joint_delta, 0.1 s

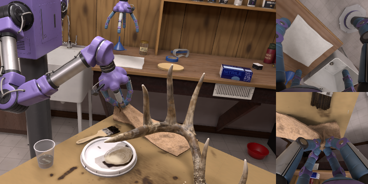R joints 19 38 113 101 -130 -38, 581 -346 103, 33 24 -91, -29 95 14, 8, tips 0 -12 178, 14 3 179, 0 16 180, -13 0 180. L joints 0 139 117 -68 83 -96, 444 406 298, 0 0 -100, 0 -100 0, 195, tips 0 110 179, 110 0 179, 0 -110 179, -110 0 179. Camera 698 -1289 583, -5 91 -41, 99 10 9

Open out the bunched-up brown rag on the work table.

R516483527452489504492t500526482i460497471m499460469r540500469 L500499500500500500500
